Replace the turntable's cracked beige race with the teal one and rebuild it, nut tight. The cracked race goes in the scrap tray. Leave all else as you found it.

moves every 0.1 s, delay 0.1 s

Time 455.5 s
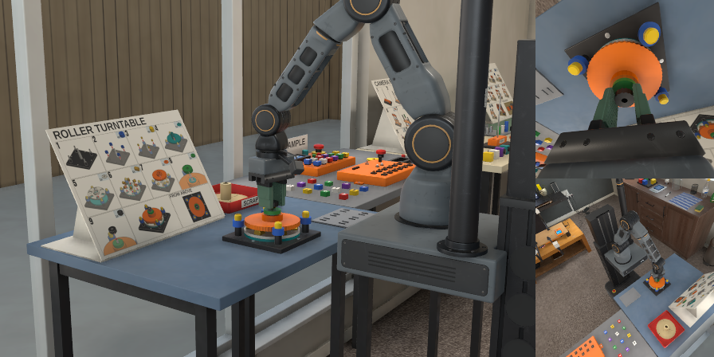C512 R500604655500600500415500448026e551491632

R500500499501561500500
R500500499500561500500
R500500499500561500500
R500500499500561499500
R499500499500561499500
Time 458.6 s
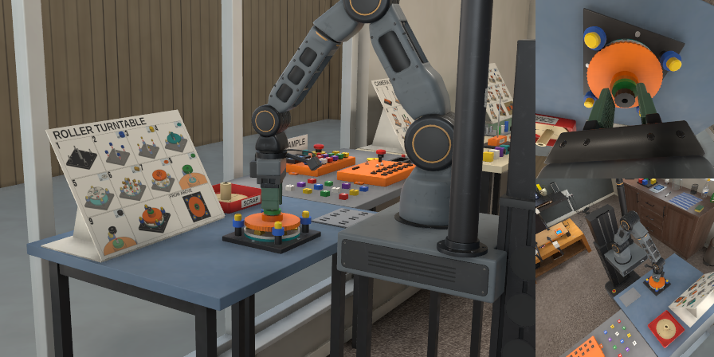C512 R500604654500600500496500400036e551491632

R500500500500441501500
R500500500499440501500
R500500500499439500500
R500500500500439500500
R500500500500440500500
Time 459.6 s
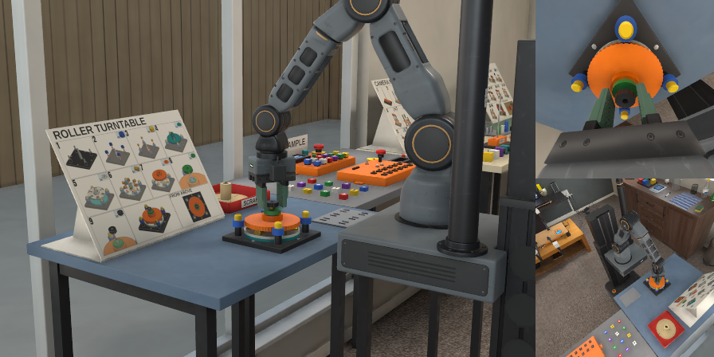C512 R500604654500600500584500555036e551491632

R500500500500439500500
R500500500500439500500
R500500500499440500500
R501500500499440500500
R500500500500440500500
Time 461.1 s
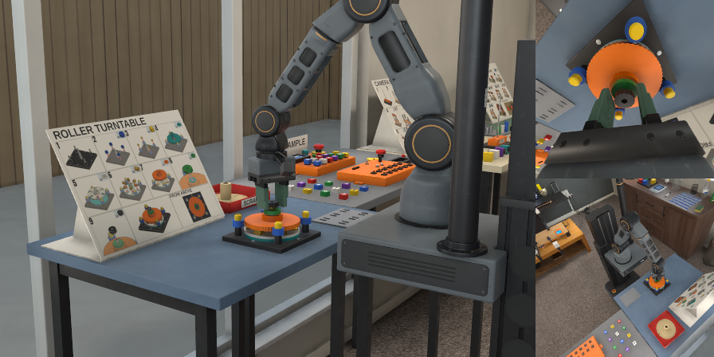C512 R500604654500600500425500434036e551491632

R500500500500485500500
R500500500500519500500
R500500500500546500500
R500500500500559500500
R500500500501561500500
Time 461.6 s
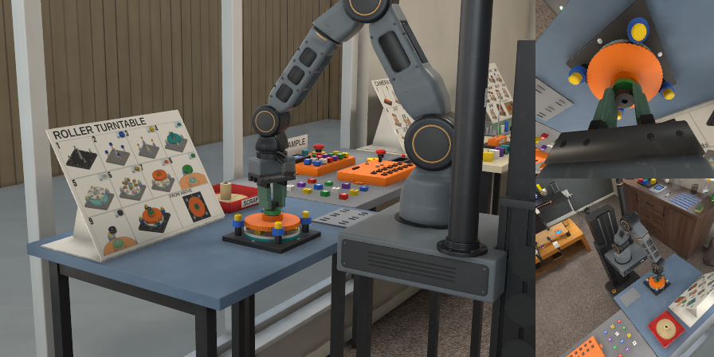C512 R501604654500600500405500468026e551491632

R500500500501561500500
R500500500501561500500
R500500500501561500500
R500500500500561500500
R499500500500561500500
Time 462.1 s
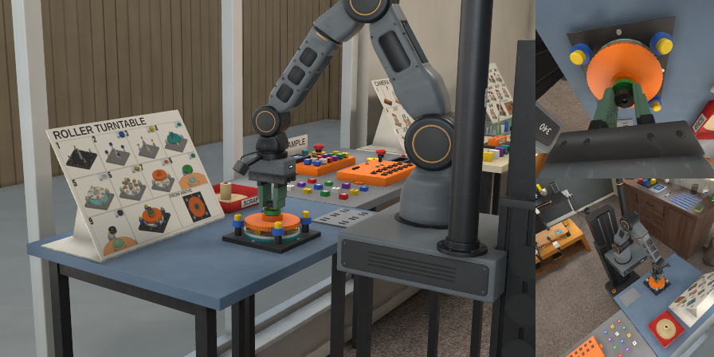C512 R501604654500600500429500570026e551491632

R499500500501561499500
R499500500500561499500
R499500500500561500500
R499500500501561500500
R499500500501561500500
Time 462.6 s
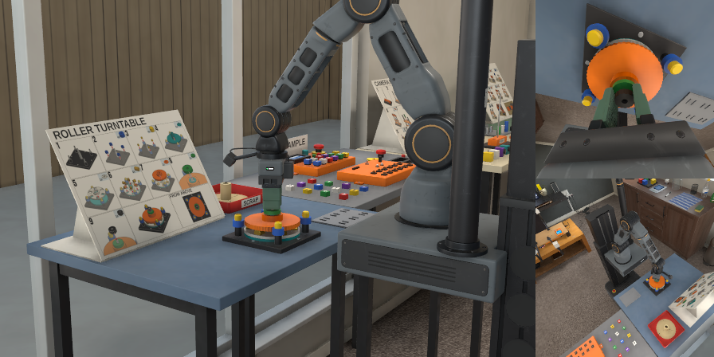C512 R501604654500600499531500595026e551491632

R499500500501561500500
R499500500501561500500
R499500501501561500500
R499500501501561499500
R500500501501561499500
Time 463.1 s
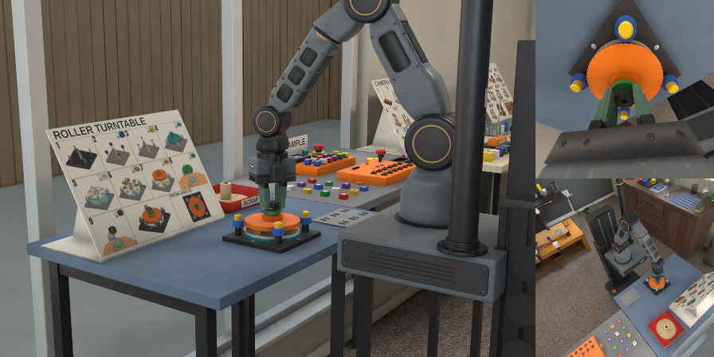C512 R501604654499600499599501514026e551491632

R500500501501561499500
R500500501501561499500
R500500501500561499500
R500500500500561499500
R500500500500561499500
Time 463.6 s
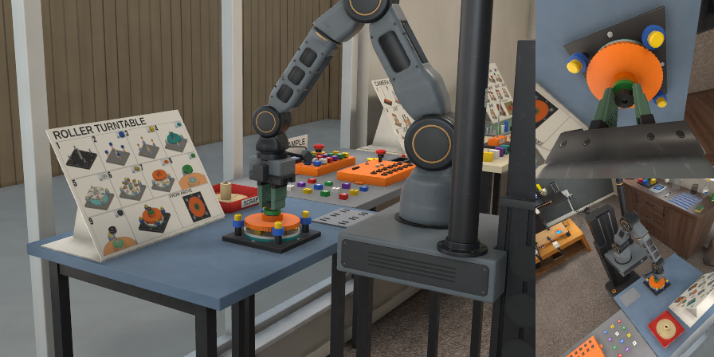C512 R501604654500600500557500418026e551491632

R500500500500561499500
R500500500500557499510
R500500500500536500500
R500500500500514500500
hold
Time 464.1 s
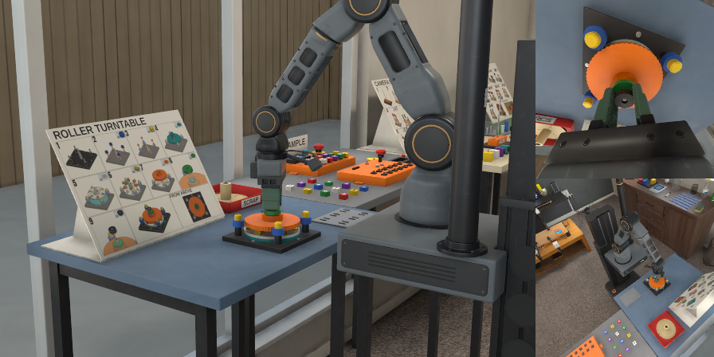C512 R500604654499600500484500401032e551491632

hold
hold
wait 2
R500500500500475500500
R500500500500451500500
R500500500500440500500
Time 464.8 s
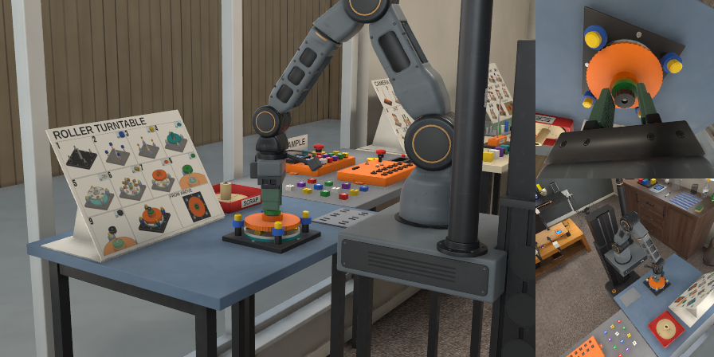C512 R500605654500600500507500400036e551491632

R500500500500440500500
R500500500500440500500
R500500500500440500500
R500500500499440500500
R500500500499439500500
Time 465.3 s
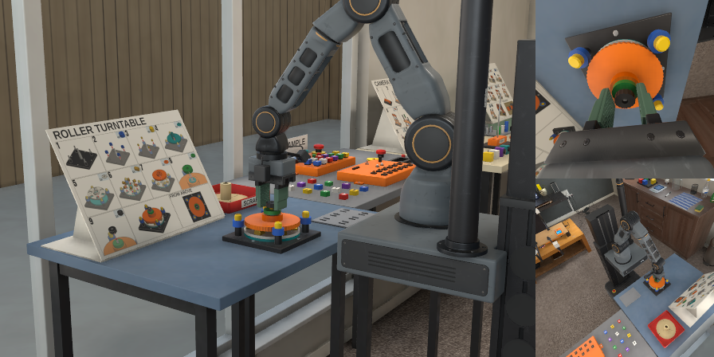C512 R500605654500600501592500460036e551491632

R500500501500439500500
R500500501500440500500
R500499500499440500500
R500500500499440500500
R500500500500440500500
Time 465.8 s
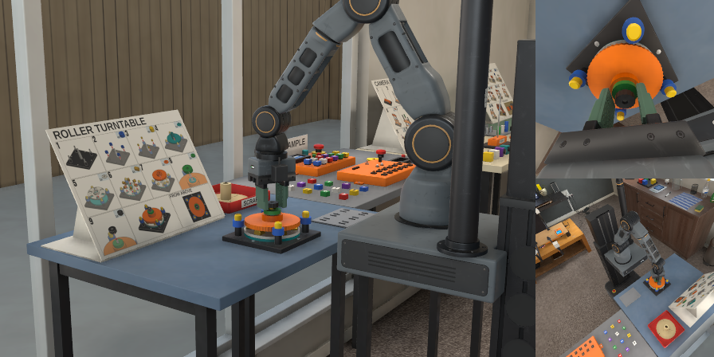C512 R500604654500600500577500564036e551491632

R500500500500440500500
R500500500500439500500
R500500500499439500500
R500500500499440500500
R500500500500440500500
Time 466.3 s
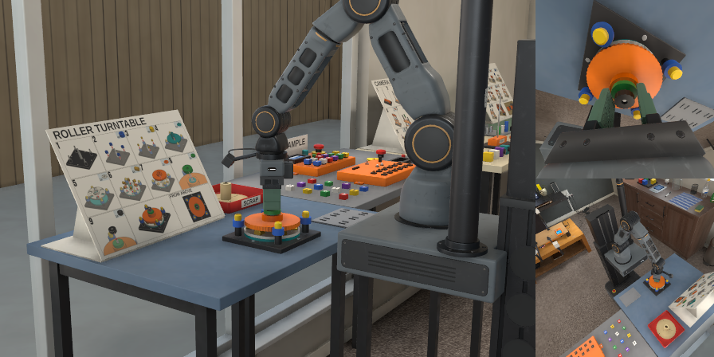C512 R500605654500600499478501598036e551491632

R500500500500440501500
R500500500500439500500
R500500500500440500500
R500500500499440500500
R500499500499440500500
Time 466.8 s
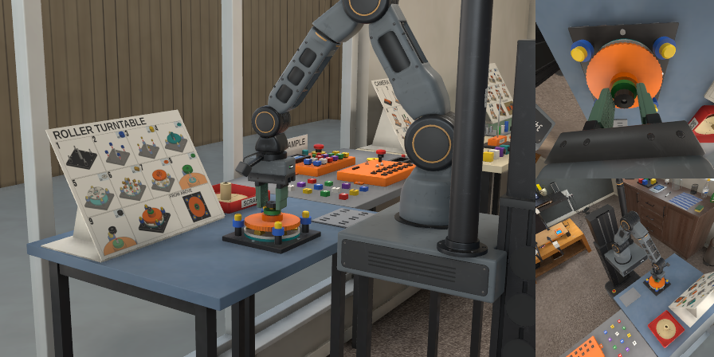C512 R500605654500600500403500525036e551491632

R500500500500439500500
R500500500500439500500
R501500500499443500464
R500500501499462500500
R500500500
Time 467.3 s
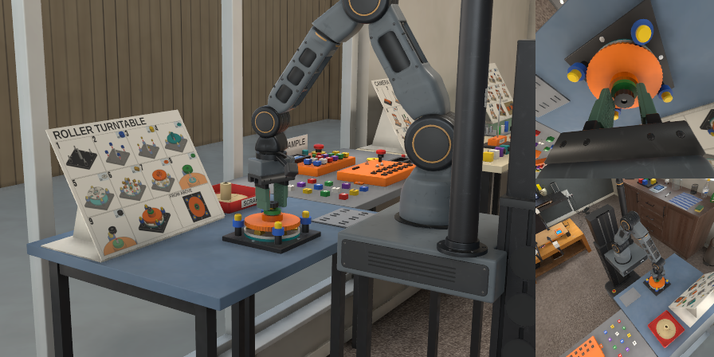C512 R501604654501600500430500429036e551491632

R500500500500518500500
R500500500501545500500
R500500500501559500500
R500500500501561500500
R500500500501561500500
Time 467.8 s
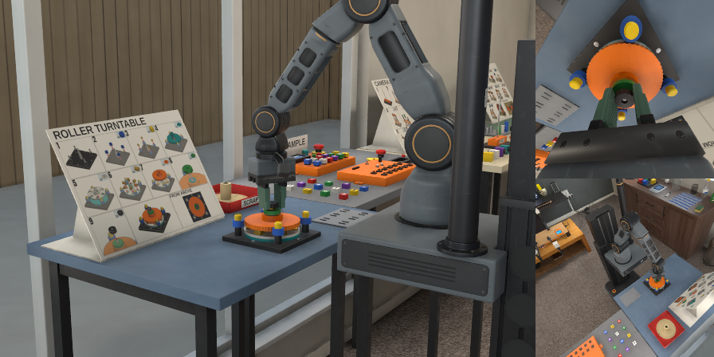C512 R501605655500600500402500479026e551491632

R500500500501561500500
R500500500500561500500
R499500500500561500500
R499500500500561500500
R499500500501561500500
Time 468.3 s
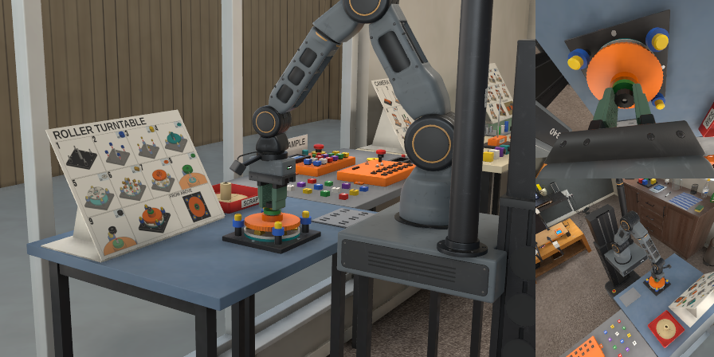C512 R501605654500600500437500578026e551491632

R499500500500561499500
R499500500500561500500
R499500500500561500500
R499500500500561500500
R499500501501561500500
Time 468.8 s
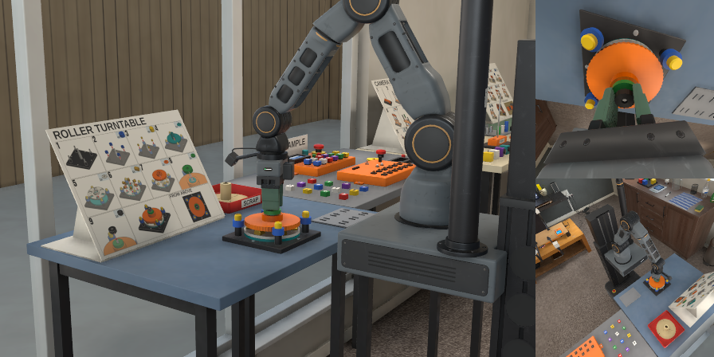C512 R501605654500600499541501591026e551491632

R499500501501561499500
R499500501501561499500
R499500501501561500500
R499500501501561500500
R499500501501561499500
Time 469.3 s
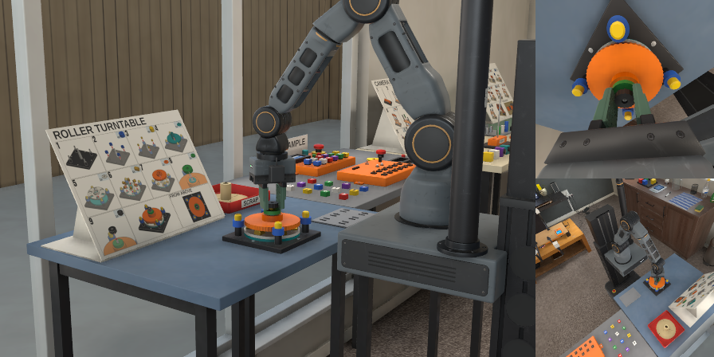C512 R501605654499600500600501503026e551491632

R500500501501561499500
R500500501501561499500
R500500501500561500500
R500500501500561500500
R500500501500561499500
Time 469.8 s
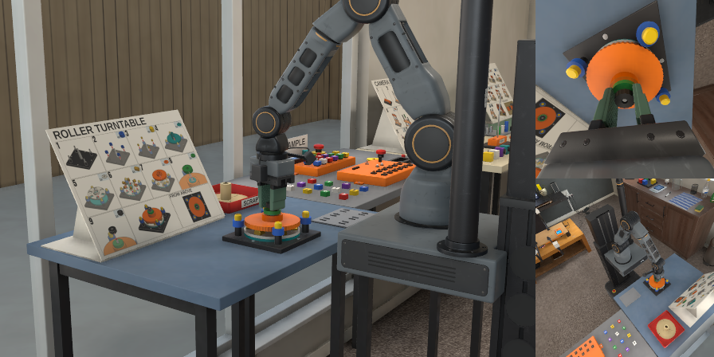C512 R500605654500600500548500412026e551491632

R500500500500557499510
R500500500500536499500
R500500500500514500500
hold
hold
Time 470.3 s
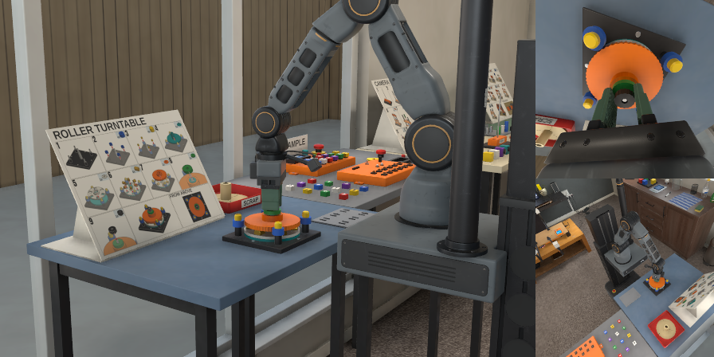C512 R500605654500600500484500401036e551491632

hold
hold
hold
R500500500500476500500
R500500500500453500500
R500500500500442500500
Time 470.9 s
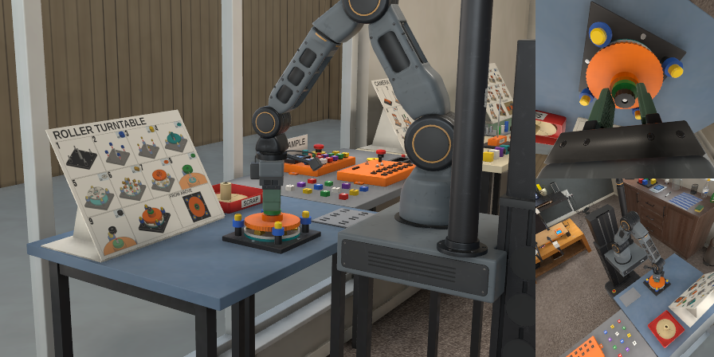C512 R500605654500600500517500401036e551491632

R500500500500441500500
R500500500500441500500
R500500500499441500500
R500500500499441500500
R500500501500441500500
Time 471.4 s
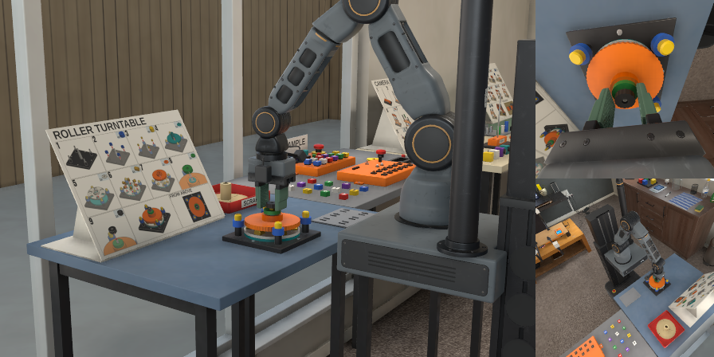C512 R500605654500600500595500468036e550491632

R500500500500441500500
R500499500499441500500
R500500500499441500500
R500500500500441500500
R500500500500441500500
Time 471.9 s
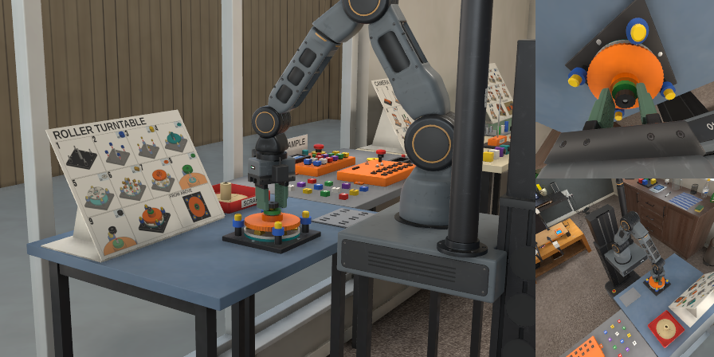C512 R500605654500600500573500568036e550491632

R500500500500441500500
R500500500499441500500
R501500500499441500500
R500500500500441500500
R500500500500441500500
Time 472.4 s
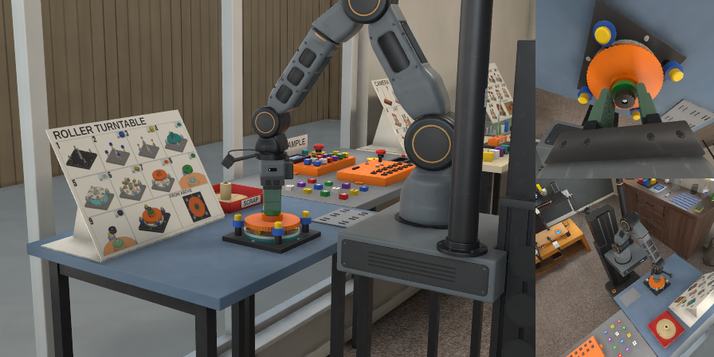C512 R501605654500600500475500597036e550491632

R500500500499441500500
R500500501499442500500
R500500500500442501500
R500500500500441501500
R500499500500441500500
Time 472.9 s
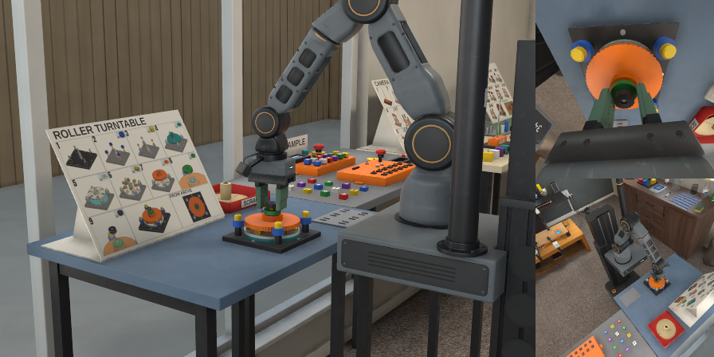C512 R500605654500600500403500525036e551491632

R500500500500444500464
R500500500500462500500
hold
R500500500500517500500
R500500500500544500500
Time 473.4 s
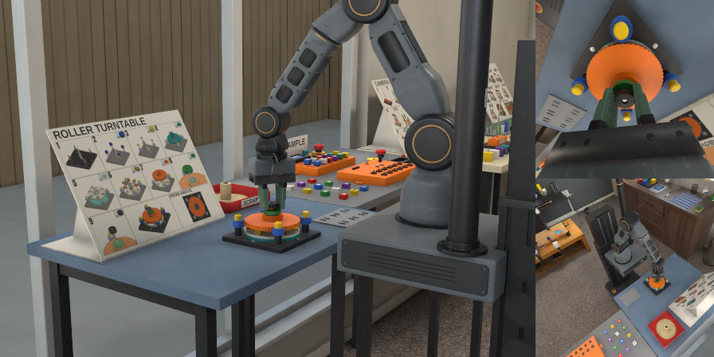C512 R501605654500600500402500480026e550491632

R500500500500557500500
R500500500500559500500
R500500500500558500500
R500500500500558500500
R500500500501558500500
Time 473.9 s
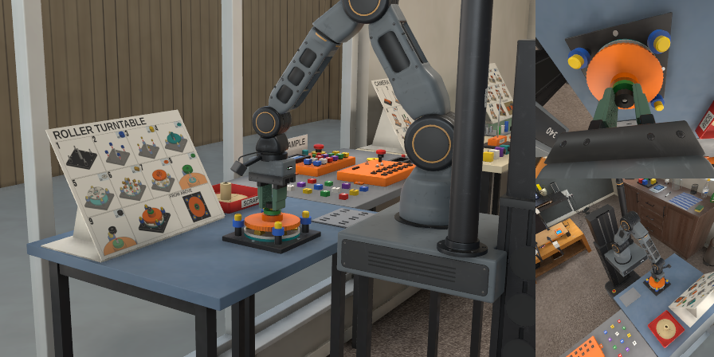C512 R501605654500600500434500575026e551491632

R499500500501559499500
R499500500500559499500
R499500500500558500500
R499500500501558500500
R499500500501559500500
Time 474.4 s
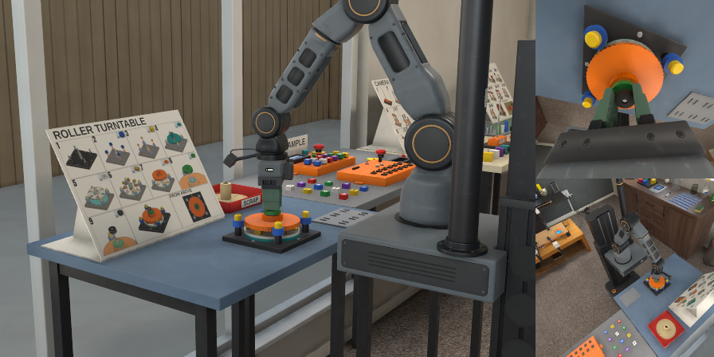C512 R501605654500600500533500595026e550491632

R499500500501559500500
R500500500501559500500
R500500500501559500500
R500500500500559500500
R500500500500560500500
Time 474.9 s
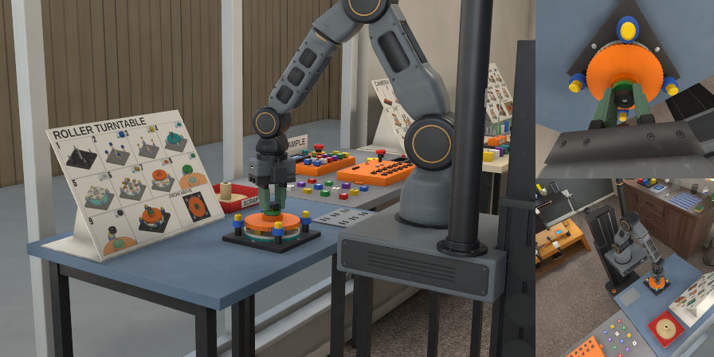C512 R501605654500600500598500519027e550491632

R500500500500561500500
R500500500501560500500
R500500500501559500500
R500500500500560500500
R500500500500561500500
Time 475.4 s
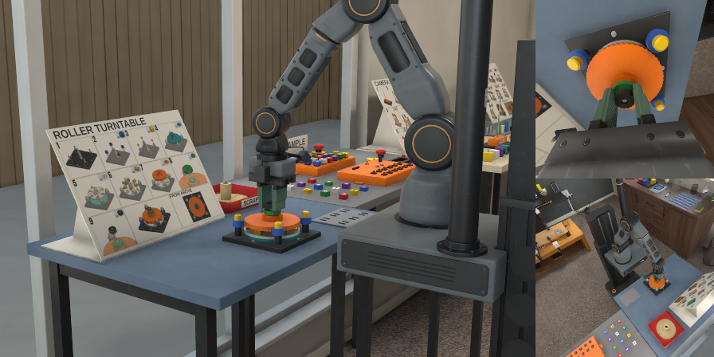C512 R501605654500600500565500424028e550491632

R500500501500561500500
R500500500500557500500
R500500500500542500500
R500500500500525500500
R500500500500512500500
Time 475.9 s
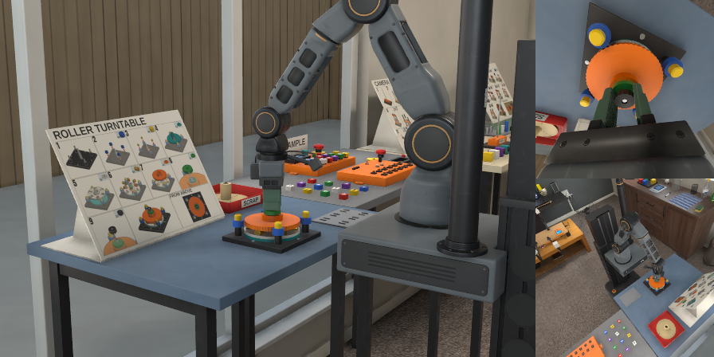C512 R501605654500600500488500401027e550491632

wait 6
R500500500500501500517
R500499500
hold
hold
hold
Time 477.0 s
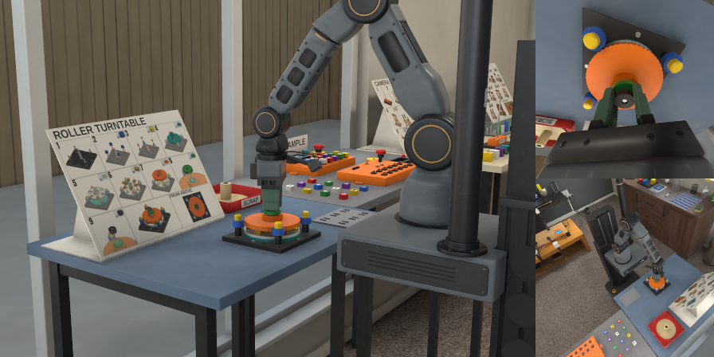C512 R501605654500600500484500401035e551491632

R500498501
R500492500
R500482500
R502467499
R505456497500500500540
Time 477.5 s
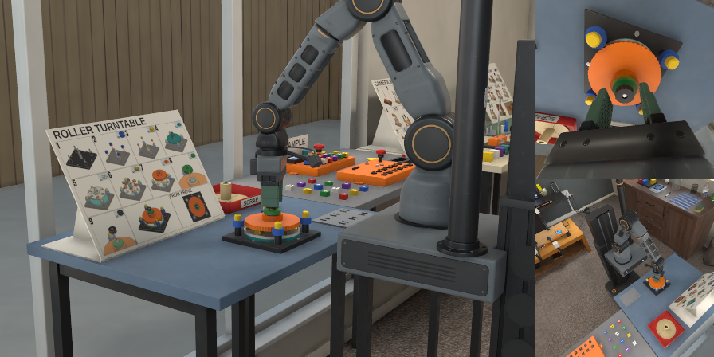C512 R501599654500600500484500401044e556488630

R514458490500500499540
R521468485500500499540
R522482484500500500540
R518492487500500500538
R510498493
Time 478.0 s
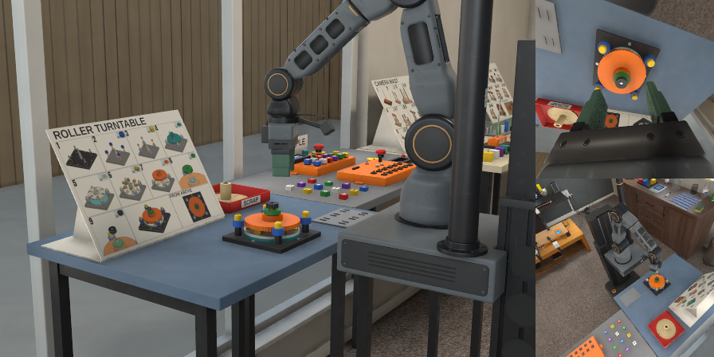C512 R509583648499600500484500401070e573483622

R504500498
hold
hold
hold
hold
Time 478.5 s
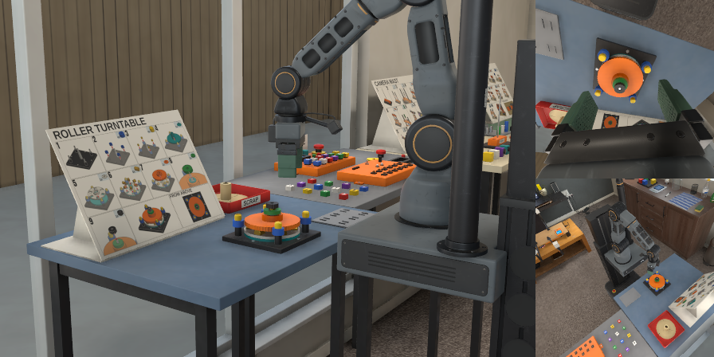C512 R511583647500600500484500401094e573483622

hold
hold
hold
hold
hold
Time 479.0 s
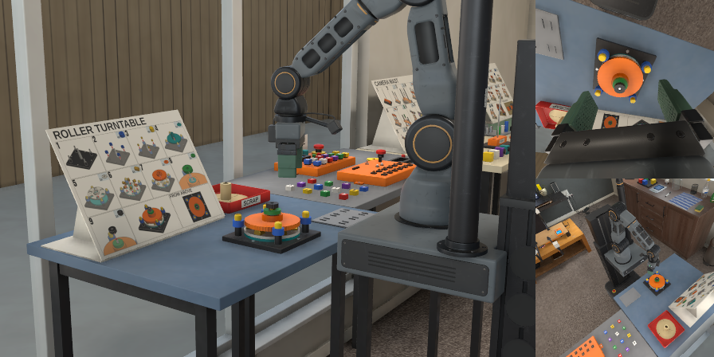C512 R511583647500600500484500401094e573483622

hold
hold
hold
hold
hold
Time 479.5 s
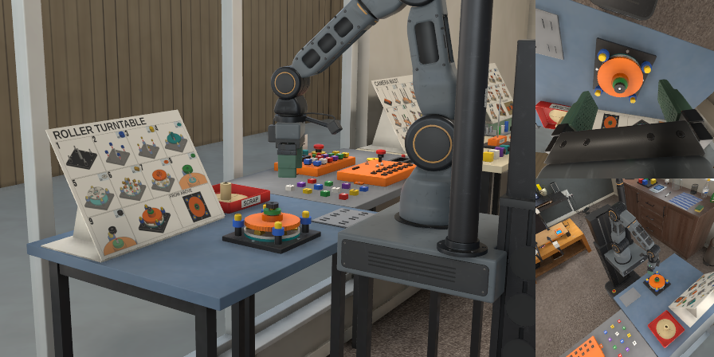C512 R511583647500600500484500401094e573483622

done
